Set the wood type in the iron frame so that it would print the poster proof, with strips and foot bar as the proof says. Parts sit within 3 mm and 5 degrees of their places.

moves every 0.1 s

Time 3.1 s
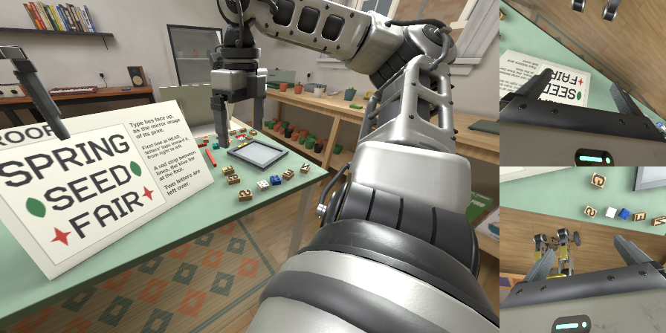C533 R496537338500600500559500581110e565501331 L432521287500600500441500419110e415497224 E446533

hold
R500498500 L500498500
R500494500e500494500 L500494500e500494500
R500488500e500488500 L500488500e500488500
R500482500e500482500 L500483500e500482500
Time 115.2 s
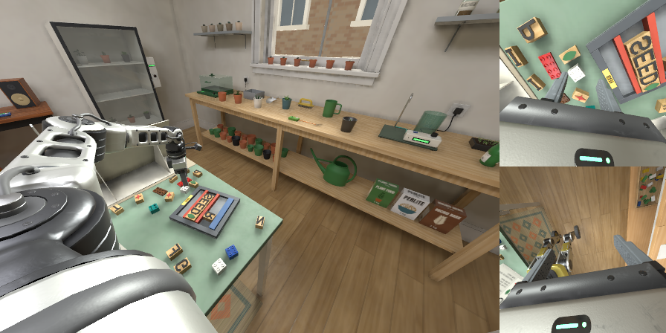C536 R610536225500600500577500436110e600500157 L429621389501600500536500407054e414538324 E540536

B560500500
B555500500
B547500500
B536500500
B523500500
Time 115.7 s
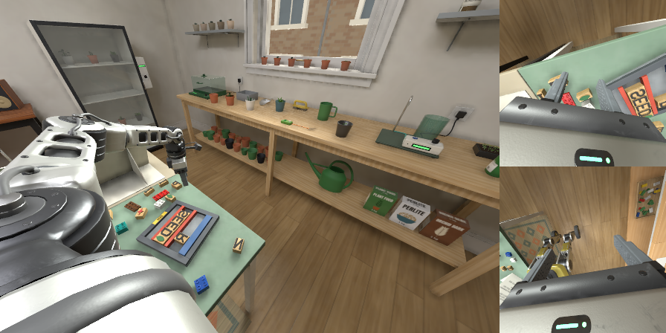C536 R610536225500600500577500436110e599500156 L428621389500600500536500407054e413538324 E540536

L499499499500500500500 B510500500
L499499499
hold
hold
hold
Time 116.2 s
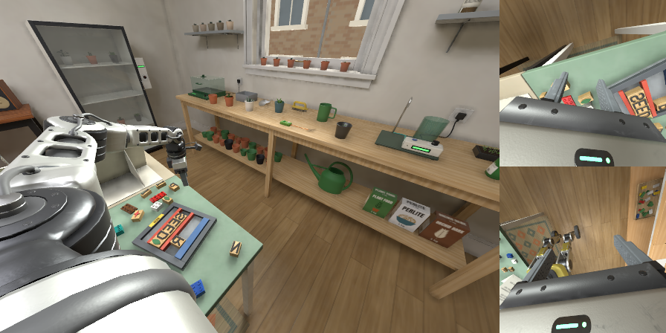C536 R610536225500600500577500436110e600500157 L429621390500600500536500407054e414538325 E540536

hold
hold
L494500499500503501500
L485500498499507502500
L472500495499514504500
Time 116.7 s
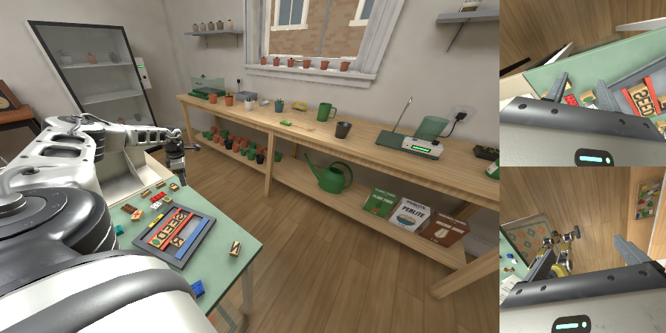C536 R610536225500600500577500436110e600500157 L426621389499600499531500405054e413538324 E540536

L462500494499520506500
L451499493499525508500
L445499492499528509500
L442500491501529510500
L444501492502528509500
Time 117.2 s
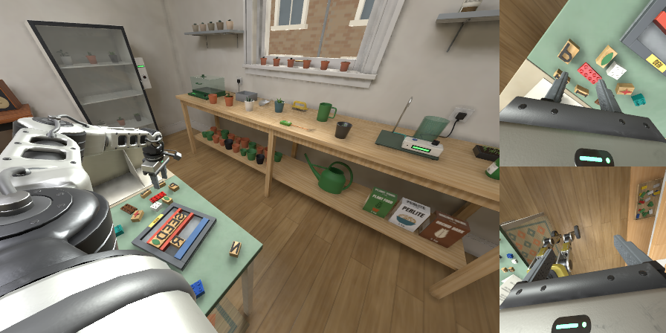C536 R610536225500600500577500436110e600500157 L400620385484599502486500401054e406536318 E540536

L453504494502524508500
L463508496502519506500
L477512497501512504500
L487513499501506502500
L496511501501503501500
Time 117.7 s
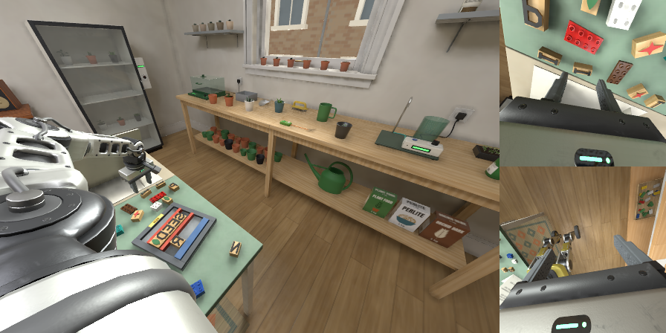C536 R610536225500600500577500436110e600500157 L383625383477597511457500410054e403536315 E540536

L499509500
hold
hold
hold
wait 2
L500503501500497500497
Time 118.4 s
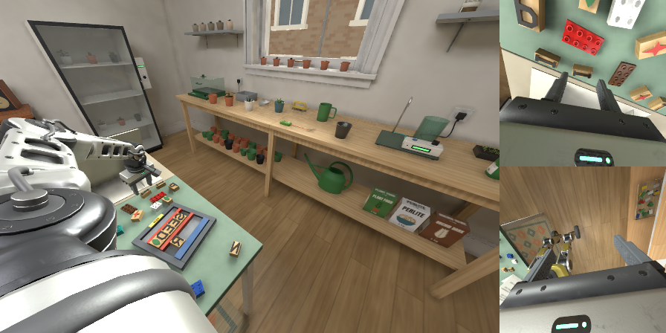C536 R610536225500600500577500436110e600500157 L383627383477597512457500410054e404536316 E540536

L500506502500495500507
L500508502
L499507501
L500508501
L500509500
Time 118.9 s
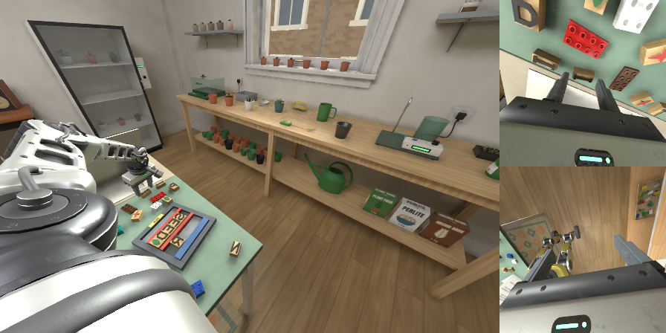C536 R610536225500600500577500436110e600500157 L383631384476597511461500408051e407539318 E540536

L500509500
L500507500
hold
L500501500
hold
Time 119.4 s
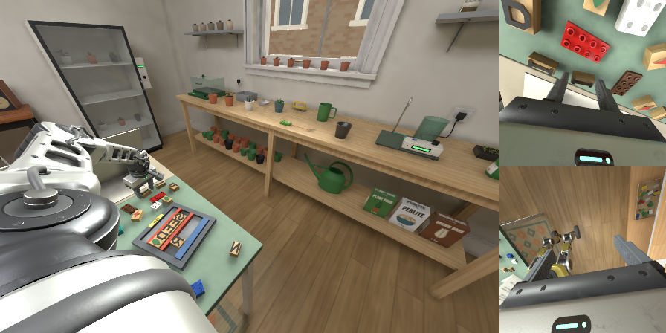C536 R610536225500600500577500436110e600500157 L382634384476597511460500408051e408540319 E540536

L500500500499500500460
L500500500499500500460
L500500500500500500460
L500500500500500500490
L500500500500500500490
L500500500500500500490
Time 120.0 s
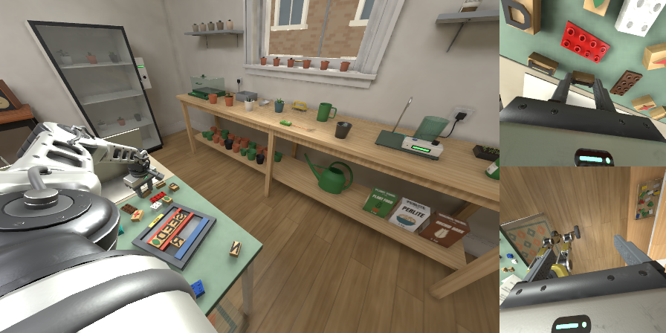C536 R610536225500600500577500436110e600500157 L383634384476597510461500408041e409540320 E540536

hold
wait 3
L500496500
L500492500
L500486500
L501481499500499500500
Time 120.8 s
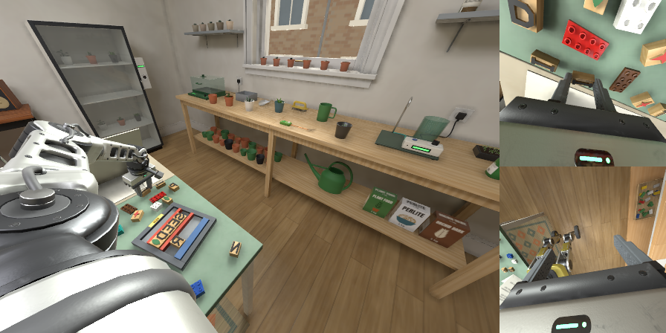C536 R610536225500600500577500436110e600500157 L382631383476597510461500408041e407539318 E540536

L505477496500496500500
L509478492500493500500
L518482484500486500500
L527488476500479500500
L536494468500472500500e489495486
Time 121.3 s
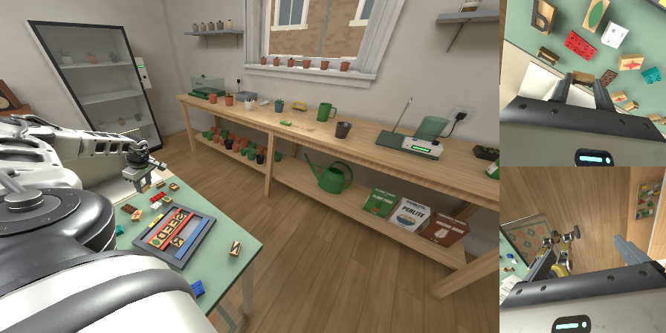C536 R610536225500600500577500436110e600500157 L390621377475597506480500402041e400533311 E540536

L541498463499468500500e491497489
L544500461499466500500e493499493
L545501460500465499500e496499494
L546501460500465499500
L546501459499465499500
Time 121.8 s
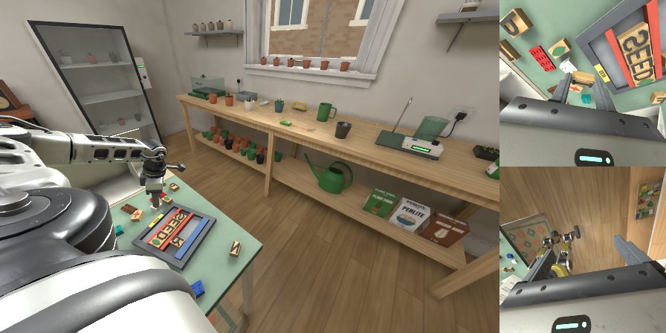C536 R610536225500600500577500436110e600500157 L413620357476597491539501408041e397532306 E540536

L546501460499465500500
L546501461499465500500
L545502463499466499500
L541504466499469499500
L532506474499476499500
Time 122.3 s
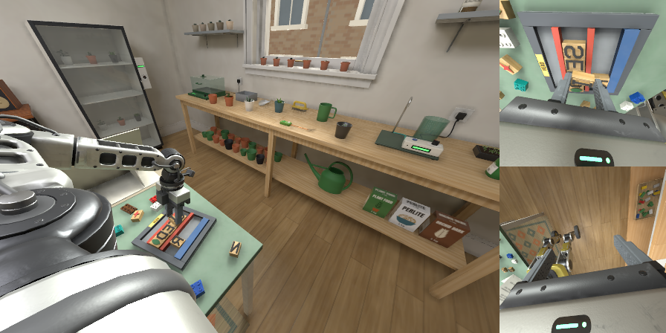C536 R610536225500600500577500436110e600500157 L437621337486597478585500447041e397532307 E540536

L522508481499483500500
L512508490500491500500
L505507496500496500500
hold
hold
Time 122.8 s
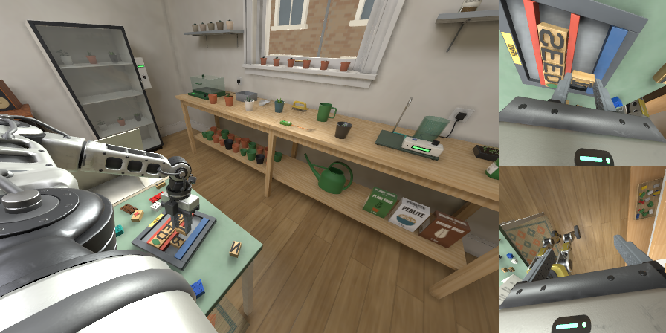C536 R610536225500600500577500436110e600500157 L443624332490597476593500462041e399533309 E540536

L500500501
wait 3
L499501501
L499503502499501500500
L499507501
L500509500
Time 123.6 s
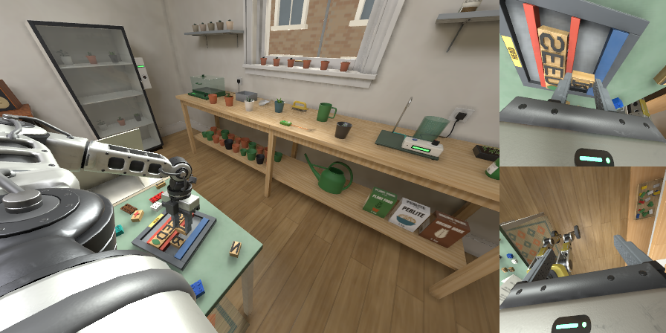C536 R610536225500600500577500436110e600500157 L443625333490596475592500461041e400533310 E540536

L499510499
L499510498
L499508497
L498505496
L499503497
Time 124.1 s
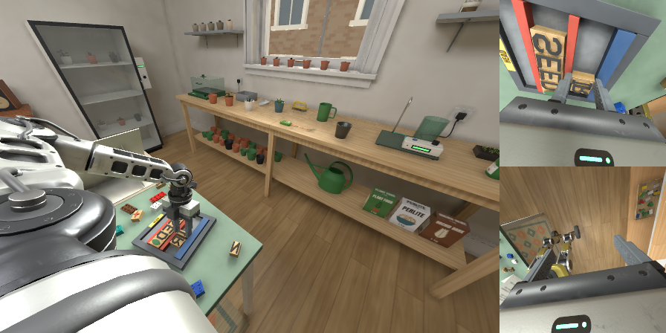C536 R610536225500600500577500436110e600500157 L442630332490596475592500461041e401534311 E540536

hold
hold
hold
L500500501500500500514
L500500501500500500504
L500497500
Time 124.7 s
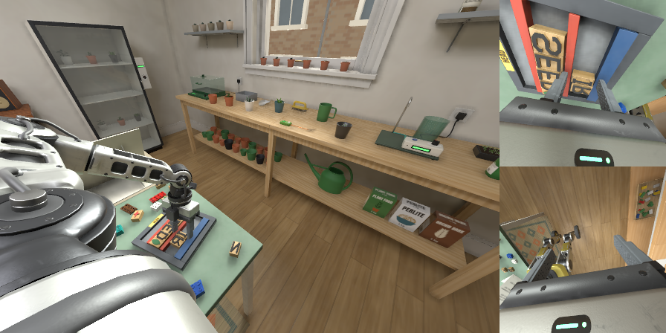C536 R610536225500600500577500436110e600500157 L442630331490596475592500461054e401534312 E540536

L500493500
L498488502
L496483506501500500500
Re500500500 L490481513502500499500e491498487
L484483522504501498500e491499486
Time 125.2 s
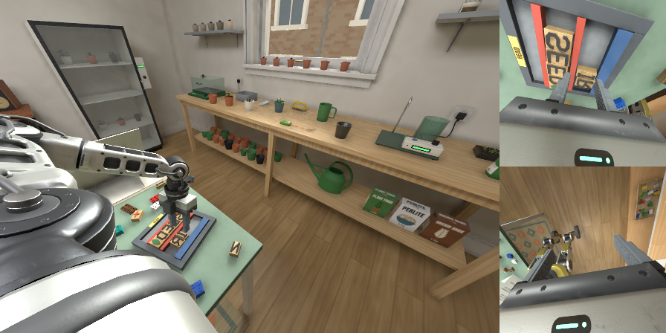C536 R610536225500600500577500436110e600500157 L440623334490597477592500461045e398533308 E540536

L477488531505501498505e493499490
L471495539506502498500e496499494
L468500544507502497504
L466501545508502497500
L467501545508502497500
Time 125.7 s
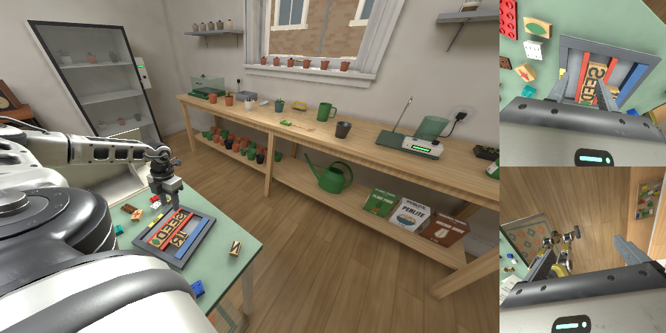C536 R610535225500600500577500436110e600500157 L425620354495599488591500459049e396532305 E540536

L468502544508502497500
L472504539507502497504
L477508531506501498500
L484511522504501498500
L491514512
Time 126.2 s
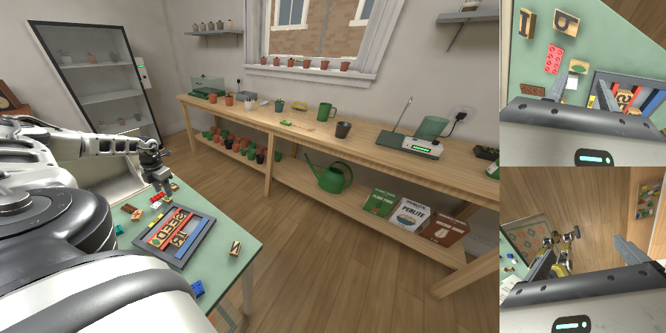C536 R610535225500600500577500436110e600500157 L411623373500600499590499456053e400534311 E540536

L496513506501500500500
L499510502
L500506500
hold
hold
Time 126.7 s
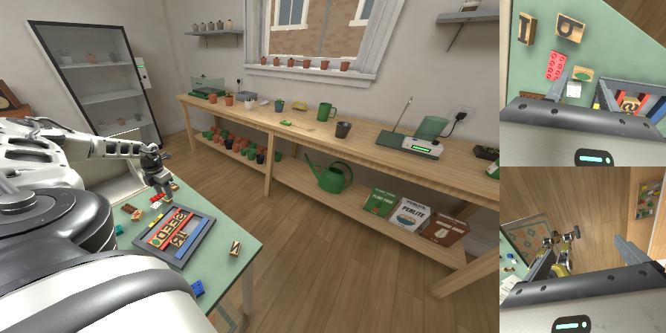C536 R610535225500600500577500436110e600500157 L410628374500600500590500456053e402535313 E540536

hold
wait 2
L500505500500501500497
L500510500
L500513500
L500511500
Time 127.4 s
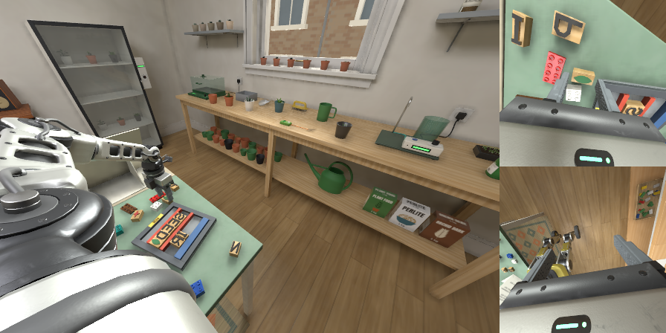C536 R610535225500600500577500436110e600500157 L410632374500600499589500455050e403536315 E540536

L500508500
L500506500
L501504500
hold
hold
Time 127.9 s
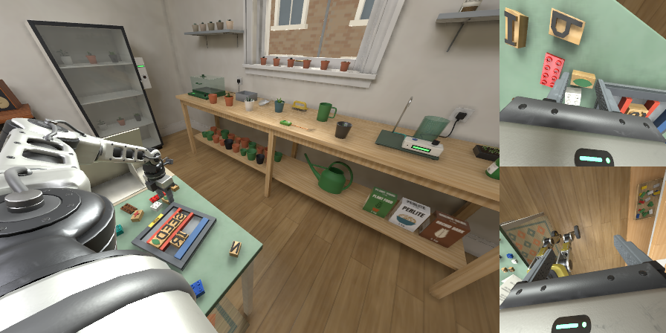C536 R610535225500600500577500436110e600500157 L410634374500600500589500455050e405537316 E540536

L500500500500500500460
L500500500500500500460
L500500500500500500460
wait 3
L499495500
L500489500
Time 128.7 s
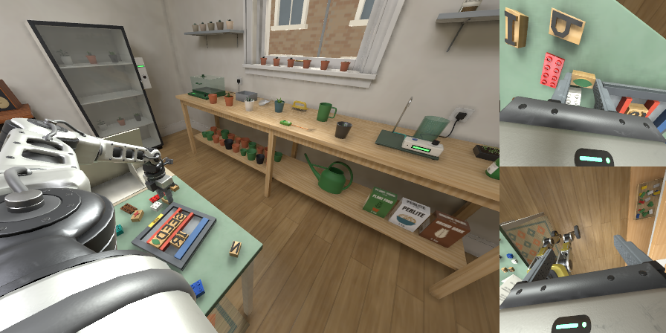C536 R610535225500600500577500436110e600500157 L410634374500600500589500455041e404537316 E540536

L501481499
L504476497
L511475492500499500500
L520478486500498500500
Re500499500 L530486479500497500500e489497485
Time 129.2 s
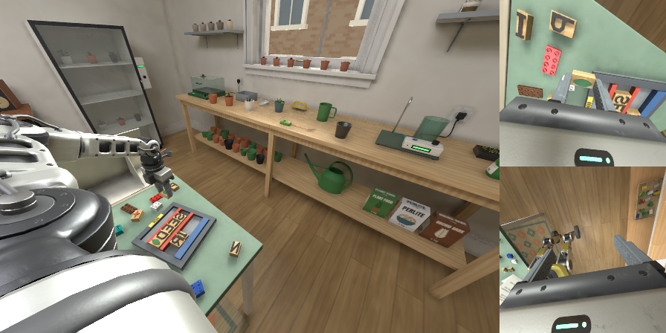C536 R610535225500600500577500436110e600500157 L415622371500600500590500456041e399533309 E540536

L538493475500497500500e492500488
L540499474500497500500
L537504474499497500500
L529507480499498499500
L521508487
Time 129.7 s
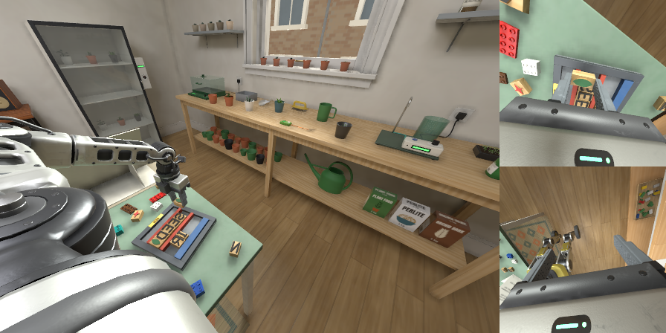C536 R610536225500600500577500436110e600500157 L433622358500600500592500461041e397533306 E540536

L511507493
L505506497500499500500
hold
hold
hold
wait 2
